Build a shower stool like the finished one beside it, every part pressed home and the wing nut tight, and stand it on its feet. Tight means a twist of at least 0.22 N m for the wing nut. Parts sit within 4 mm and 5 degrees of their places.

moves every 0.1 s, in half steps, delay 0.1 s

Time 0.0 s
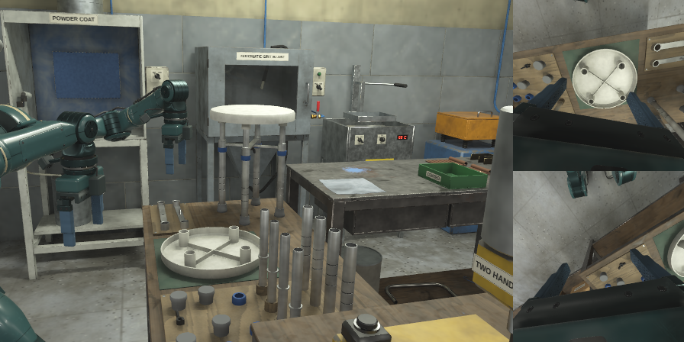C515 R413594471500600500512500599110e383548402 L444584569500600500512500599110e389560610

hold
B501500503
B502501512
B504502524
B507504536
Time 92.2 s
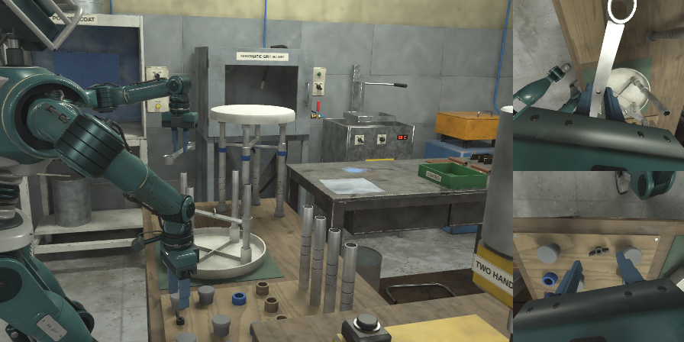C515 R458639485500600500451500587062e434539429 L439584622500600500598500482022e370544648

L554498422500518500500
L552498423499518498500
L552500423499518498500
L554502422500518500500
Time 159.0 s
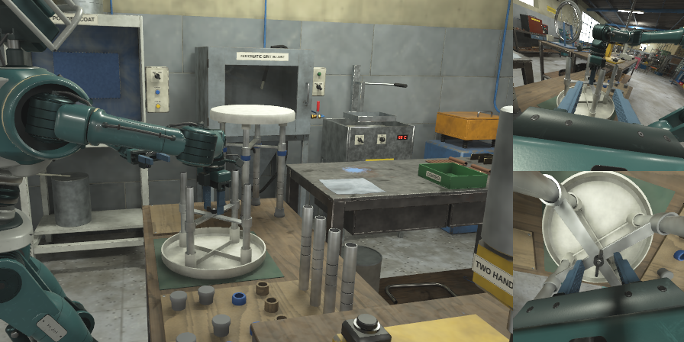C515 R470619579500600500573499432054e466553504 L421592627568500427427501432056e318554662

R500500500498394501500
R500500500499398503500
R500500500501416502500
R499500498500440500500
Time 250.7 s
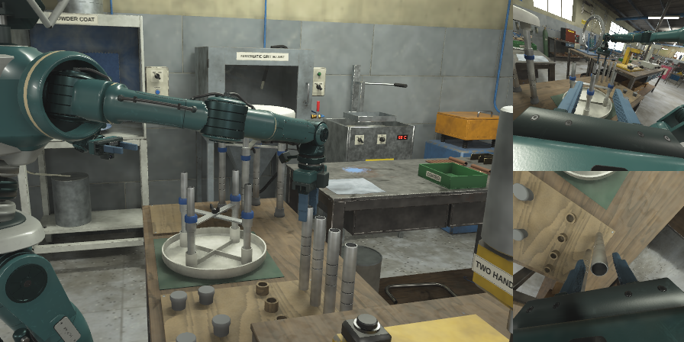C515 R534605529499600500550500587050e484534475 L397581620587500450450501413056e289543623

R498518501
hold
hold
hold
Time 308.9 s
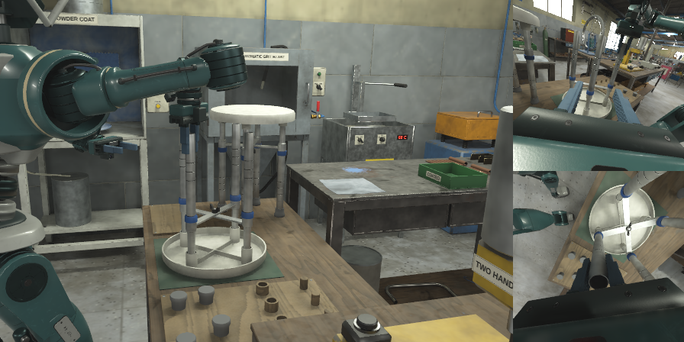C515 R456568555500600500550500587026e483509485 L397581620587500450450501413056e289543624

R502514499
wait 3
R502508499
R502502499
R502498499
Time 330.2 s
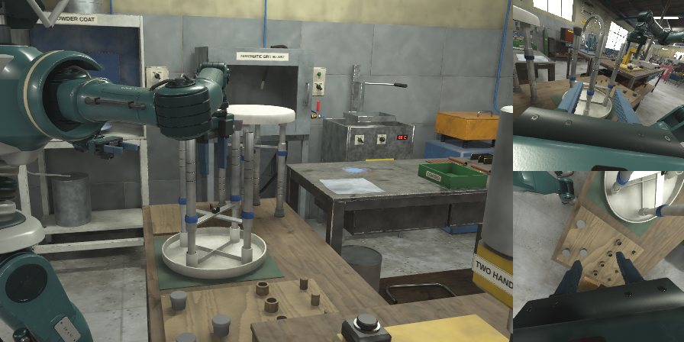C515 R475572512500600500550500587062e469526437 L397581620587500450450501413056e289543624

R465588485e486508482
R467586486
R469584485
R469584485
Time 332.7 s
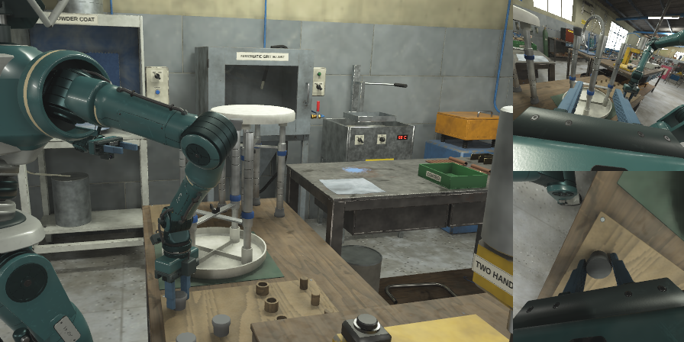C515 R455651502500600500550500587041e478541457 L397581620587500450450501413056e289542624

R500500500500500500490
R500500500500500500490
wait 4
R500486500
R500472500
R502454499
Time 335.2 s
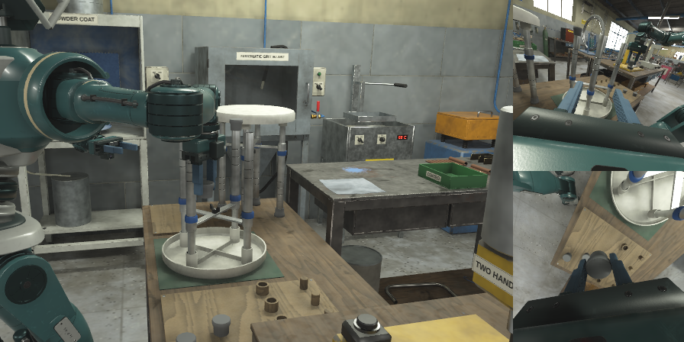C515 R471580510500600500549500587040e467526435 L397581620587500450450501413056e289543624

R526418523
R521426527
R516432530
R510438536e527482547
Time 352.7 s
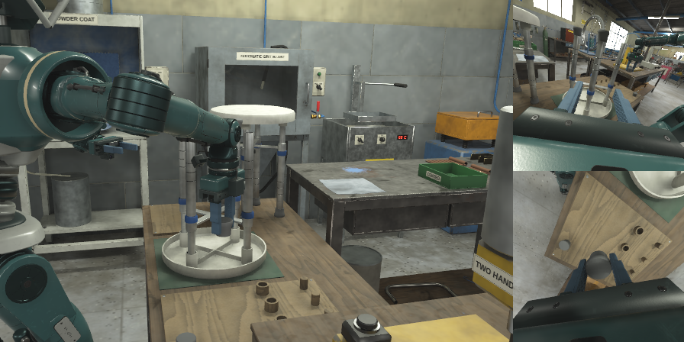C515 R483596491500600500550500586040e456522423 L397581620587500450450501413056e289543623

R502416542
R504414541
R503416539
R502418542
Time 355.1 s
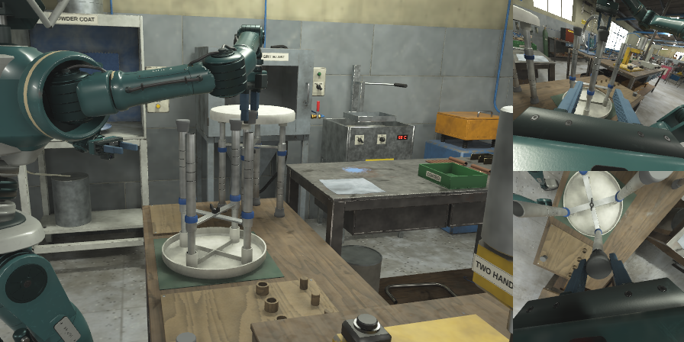C515 R495547566500600500550500586040e483513495 L397581620587500450450501413056e289543623

hold
hold
hold
R500504496
R499510494
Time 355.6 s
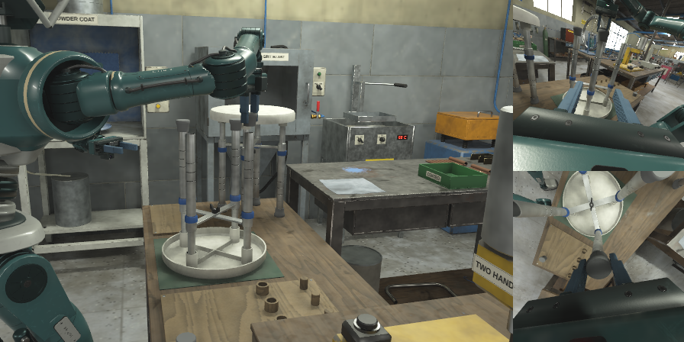C515 R495548566500600500550500586040e483514494 L397581620587500450450501413056e289543623

R498514496
R500516500
R500514500
R499512498
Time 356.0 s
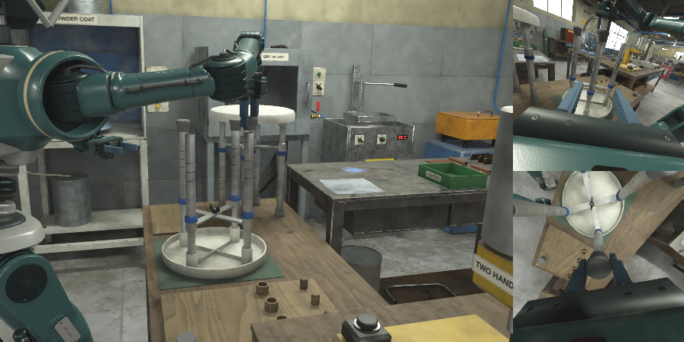C515 R495552565500600500550500586040e484515493 L397581620587500450450501413056e289543623

R499508498
R500506500
R500506500
hold
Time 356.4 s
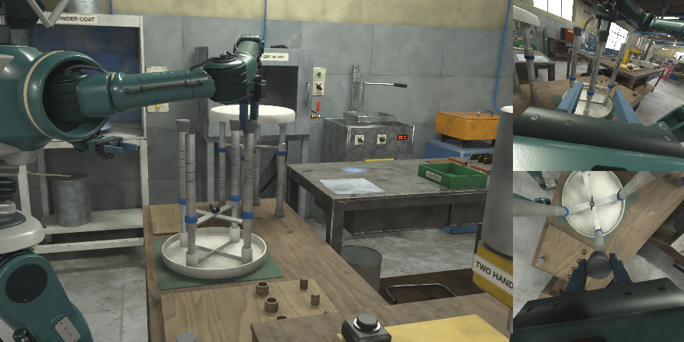C515 R495553565500600500550500586040e484516493 L397581620587500450450501413056e289543623

R500504500e499494498
R500506500
hold
hold
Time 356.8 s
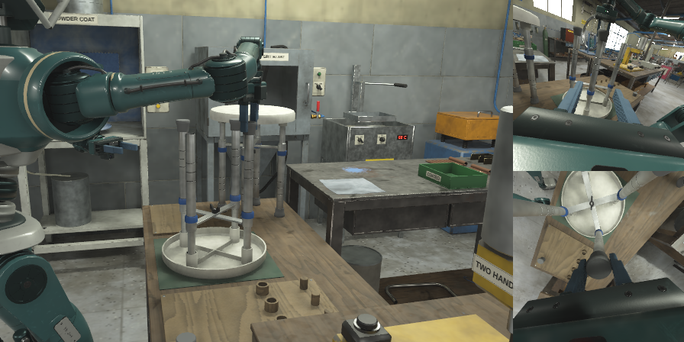C515 R495554565500600500550500586040e484515492 L397581620587500450450501413056e289543623

hold
R500504500
R500510500
R500512500
R502510499
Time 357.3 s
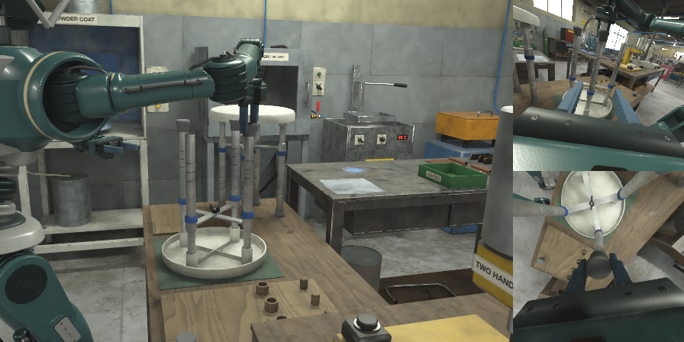C515 R495556565500600500550500586040e484516492 L397581620587500450450501413056e289543623

R500508500
R500508500
R500508500
R499510498
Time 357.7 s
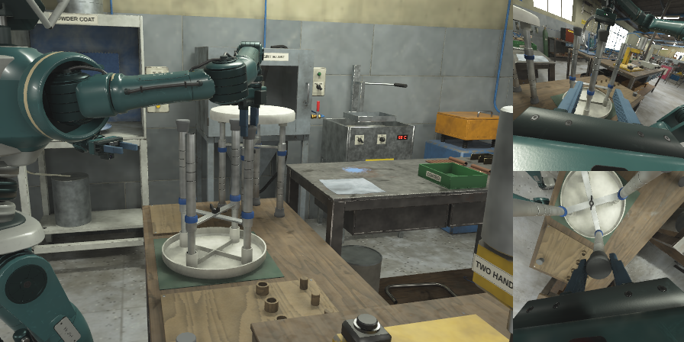C515 R495558565500600500550500586040e484517492 L397581620587500450450501413056e289543623

R499510498
R500512500
R500516500
R499518498
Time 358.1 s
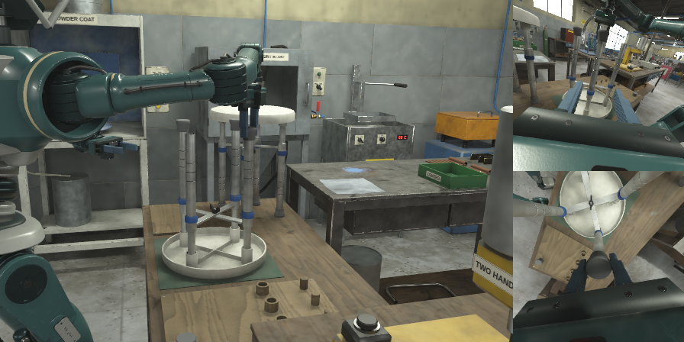C515 R495558565500600500550499586040e484517492 L397581620587500450450501413056e289543623

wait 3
R502512499
R502506499
R501500497
R499496498
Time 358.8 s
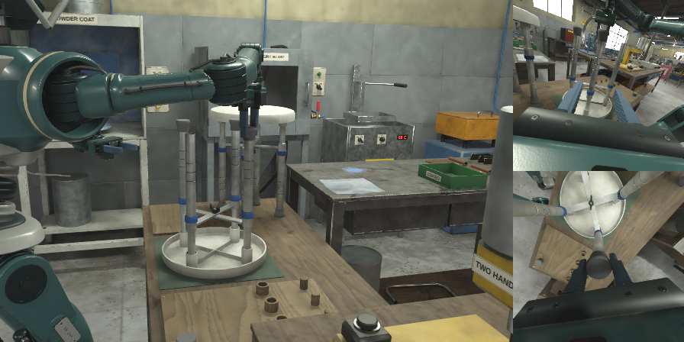C515 R495558565500600500550500586040e484517492 L397581620587500450450501413056e289543623

R499494498
R499492498
hold
R499490498
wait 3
R499488498
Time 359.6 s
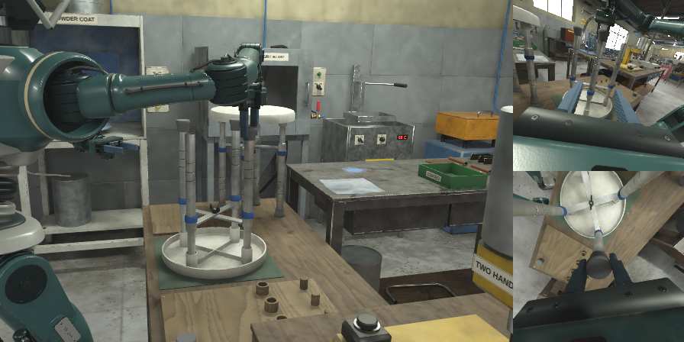C515 R495558565500600500551500586040e484517492 L397581620587500450450501413056e289543623

hold
R497486499
hold
hold
hold
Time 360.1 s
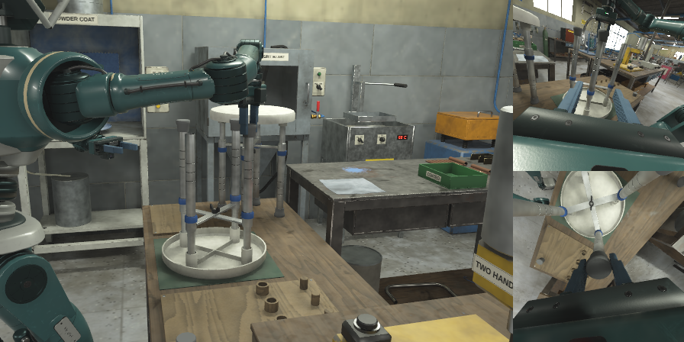C515 R495556565500600500550499586040e484516492 L397581620587500450450501413056e289543623

hold
hold
hold
R500496500
R500490500
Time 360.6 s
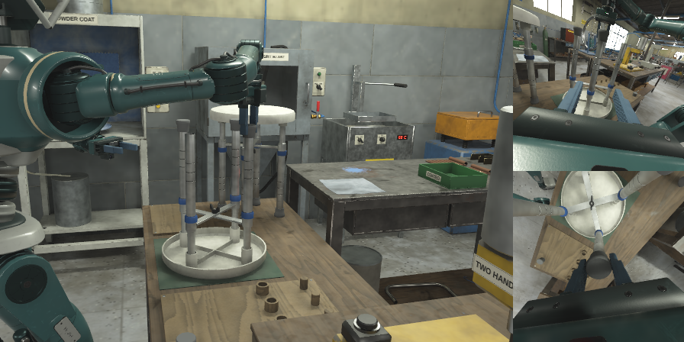C515 R495556565500600500550500586040e484516492 L397581620587500450450501413056e289543623

R500484500
R500482500
R500482500
R500482500
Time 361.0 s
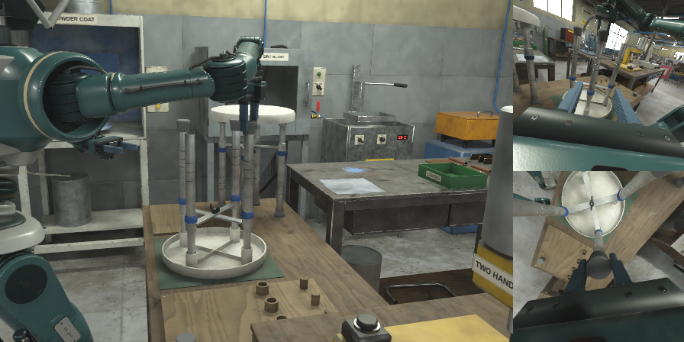C515 R495553565500600500550500586040e484515492 L397581620587500450450501413056e289543623

R500486500
R500490500
hold
hold
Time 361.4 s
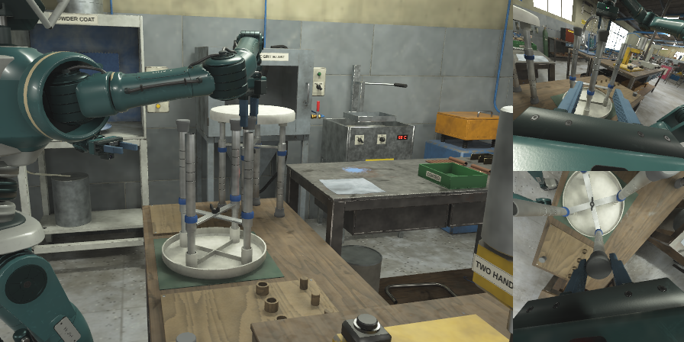C515 R495550565500600500550500586040e483514493 L397581620587500450450501413056e289543623

hold
R502504499
R503508501
R503510501
R501510502
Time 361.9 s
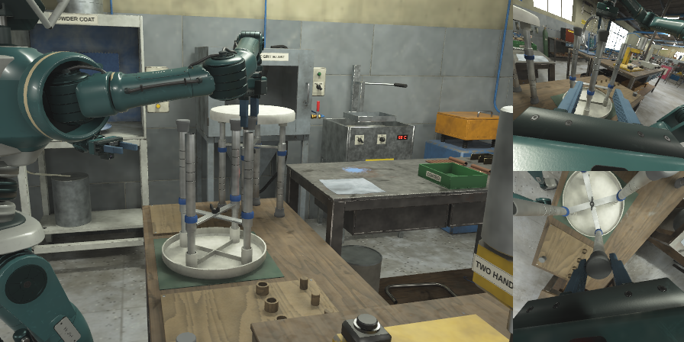C515 R495551565500600500550500586040e483514493 L397581620587500450450501413056e289543623

R500508500
R500508500
R500506500
R500506500
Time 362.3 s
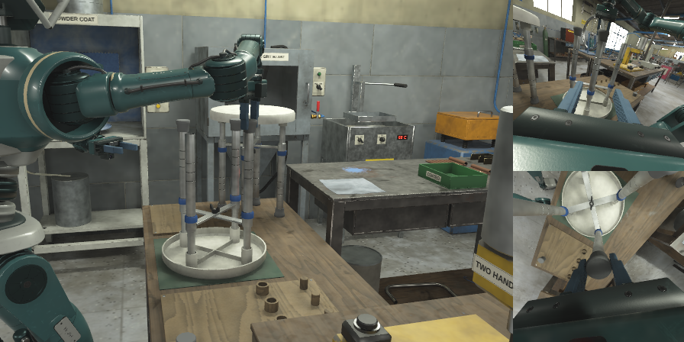C515 R495553565500600500550500586040e484515493 L397581620587500450450501413056e289543623

R500506500
R500506500
R500506500
R499506498
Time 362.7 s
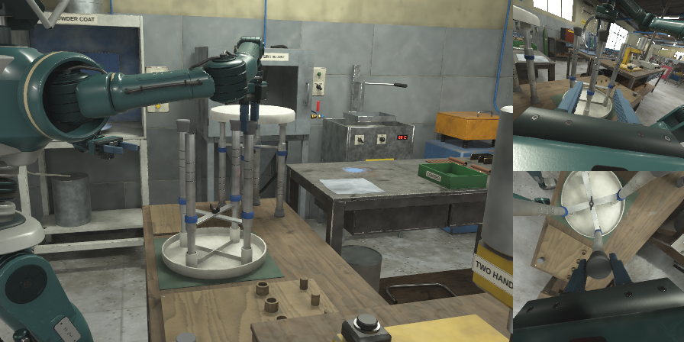C515 R495554565500600500550500586040e484516493 L397581620587500450450501413056e289543623

hold
hold
hold
R500502500
R500506500
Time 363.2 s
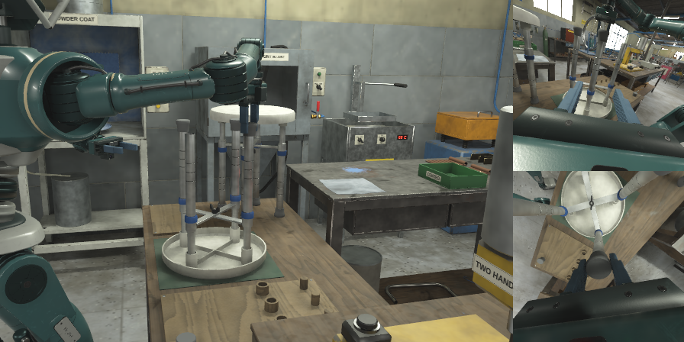C515 R495555565500600500550500586040e484516492 L397581620587500450450501413056e289543623

R500510500
R500510500
R500508500
R501508502
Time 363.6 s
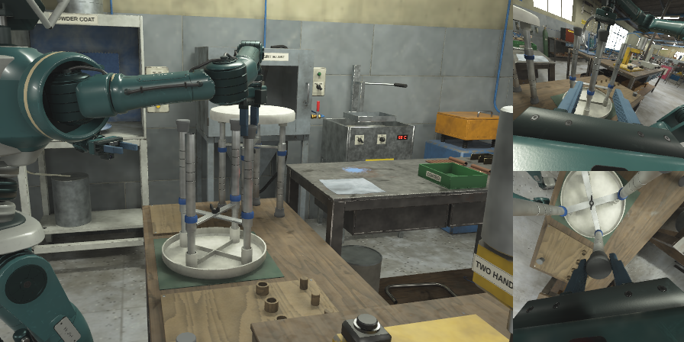C515 R495557565500600500550500586040e484517492 L397581620587500450450501413056e289543623

R499510503
R498510501
R500510500
R500514500
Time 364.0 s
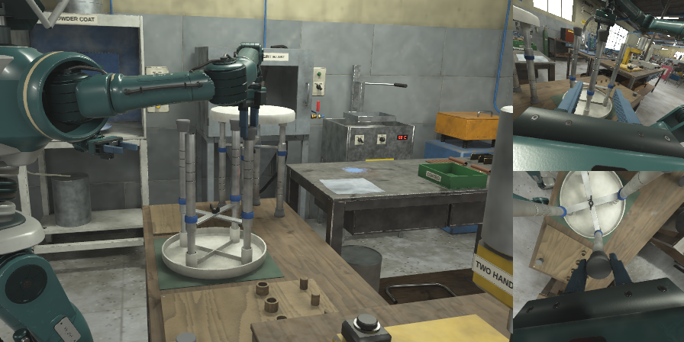C515 R495558565500600500550500586040e484517492 L397581620587500450450501413056e289543623

R500516500
R502518499
hold
hold
hold
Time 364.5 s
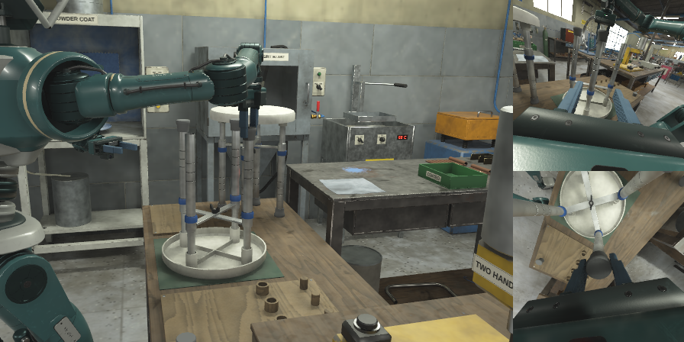C515 R495558565500600500550500586040e484518492 L396581620587500450450501413056e289543623

R502520499
R502522499
R502524499
R503526501
hold
hold
R502526499
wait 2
R503520501
R503514501
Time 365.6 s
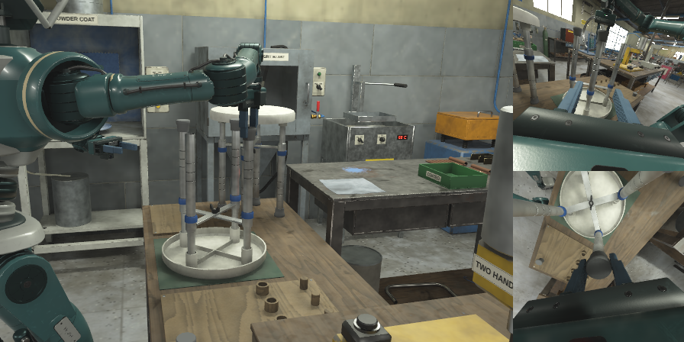C515 R495558565500600500550500586040e484518492 L396581619587500450450501413056e289543623

R503508501
R502502499
R502498499
R502494499
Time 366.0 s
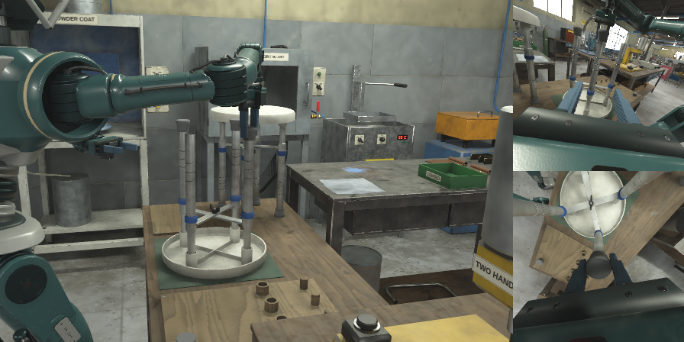C515 R495558565500600500550500586040e484518492 L397581620587500450450501413056e289543623

R500490500
R500488500
R500486500
R498484501
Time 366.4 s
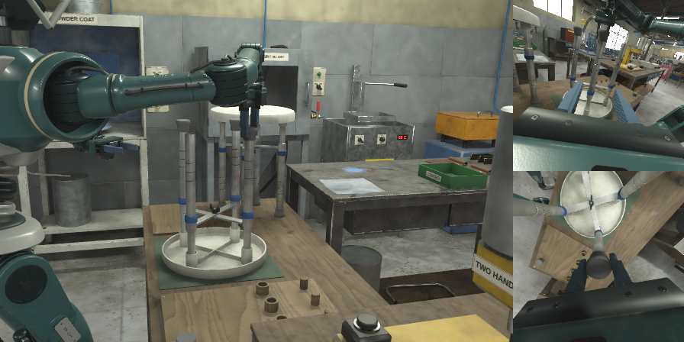C515 R495558565500600500550500586040e484518492 L397581620587500450450501413056e289543623

hold
hold
hold
R499494498
R499498498
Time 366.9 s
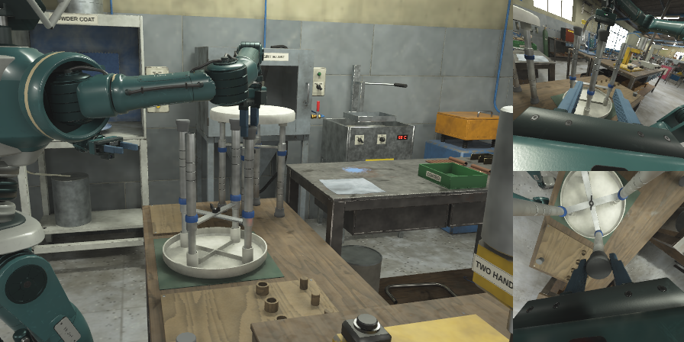C515 R495558565500600500550500587040e484517492 L397581620587500450450501413056e289543623

R499500498
R497502499
hold
hold
R496500502500500500522
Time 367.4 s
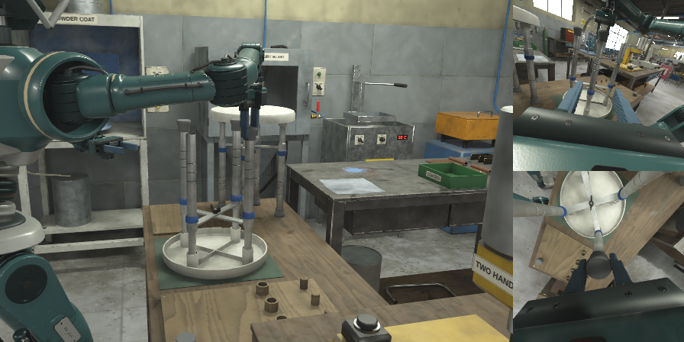C515 R496558565500600500550500586040e484518492 L397581620587500450450501413056e289543623

hold
hold
hold
hold
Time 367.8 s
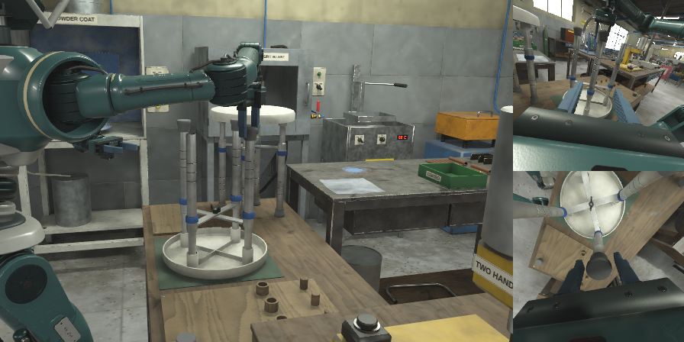C515 R495558565500600500550499587058e484517492 L397581620587500450450501413056e289543623

hold
hold
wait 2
R500490500
R500476500
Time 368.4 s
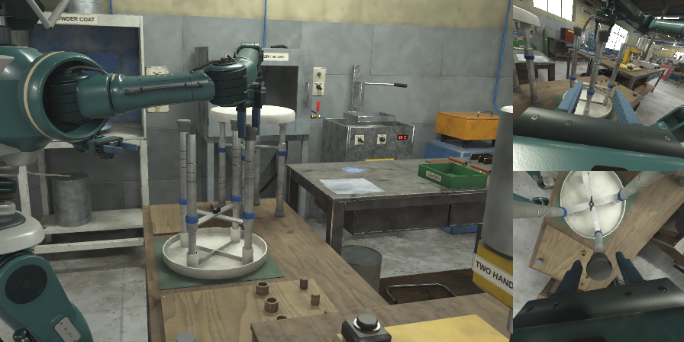C515 R495558565500600500550500586062e484518492 L397581620587500450450501413056e289543623

R500458500
R498450505
R493454524
R486468546
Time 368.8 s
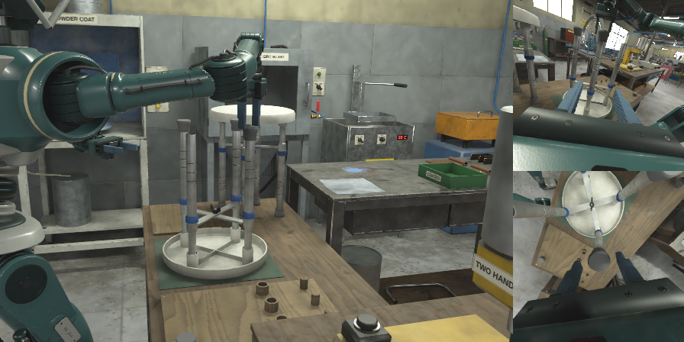C515 R495550566500600500550500586062e483515493 L397581620587500450450501413056e289543623

R479484568e483478566
R476496578
R476498583
R479498584
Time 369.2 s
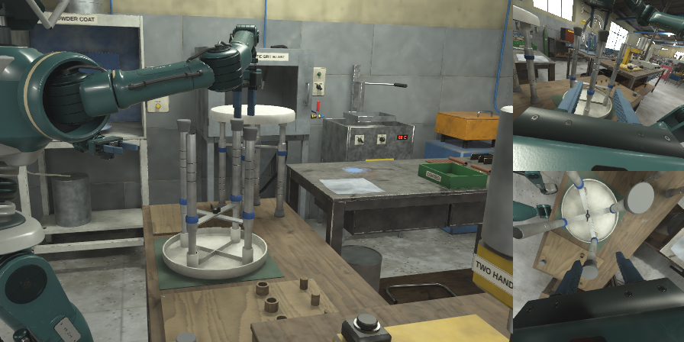C515 R491546578500600500550500586062e480511507 L397581620587500450450501413056e289543623

R480500585
R480502585
R483510575
R486522559
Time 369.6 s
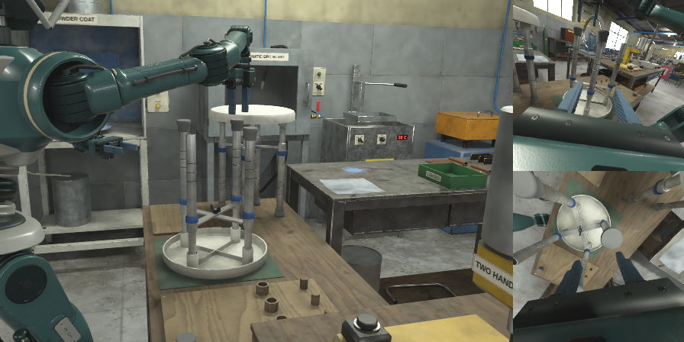C515 R486546597500600500550500586062e471509525 L397581620587500450450501413056e289543623

R494538535
R500550513
R503546501
R500534500
